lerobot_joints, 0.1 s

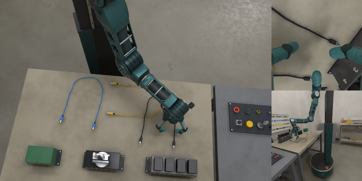R joints -28 13 82 16 -105 52, 433 180 881, 36 -9 -93, 86 -36 36, 59, tips 0 -47 152, 29 17 140, -29 17 140. Torso joints 824. Base. Camera 617 -91 2020, -33 14 -93, 29 96 4
{"j1.pos": -27.9, "j2.pos": 13.0, "j3.pos": 81.9, "j4.pos": 16.4, "j5.pos": -104.5, "j6.pos": 52.1, "grip.pos": 40, "thumb_x.pos": 0.0, "thumb_y.pos": -46.7, "thumb_z.pos": 152.4, "index_x.pos": 29.2, "index_y.pos": 16.9, "index_z.pos": 140.2, "middle_x.pos": -29.2, "middle_y.pos": 16.8, "middle_z.pos": 140.2, "t1.pos": 824.2, "forward.pos": 0.0, "left.pos": 0.0, "turn_left.pos": 0.0}

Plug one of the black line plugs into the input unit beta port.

{"j1.pos": -22.4, "j2.pos": 8.6, "j3.pos": 85.4, "j4.pos": 11.8, "j5.pos": -102.2, "j6.pos": 48.5, "grip.pos": 29, "thumb_x.pos": 0.0, "thumb_y.pos": -35.0, "thumb_z.pos": 140.1, "index_x.pos": 23.1, "index_y.pos": 13.3, "index_z.pos": 136.6, "middle_x.pos": -23.1, "middle_y.pos": 13.3, "middle_z.pos": 136.6, "t1.pos": 824.2, "forward.pos": 0.0, "left.pos": 0.0, "turn_left.pos": 0.0}
